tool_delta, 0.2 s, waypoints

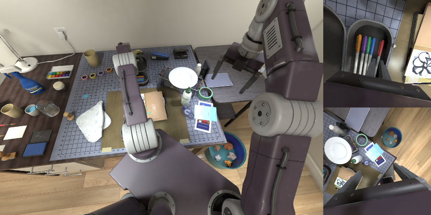R 269 398 351, 0 100 0, 78 0 -62, 110. L -202 712 622, 1 100 -8, 10 -8 -99, 14. Camera 727, 0 86 51, 100 0 0

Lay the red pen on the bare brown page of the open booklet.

R500500500500500500500 L500500500500500500486
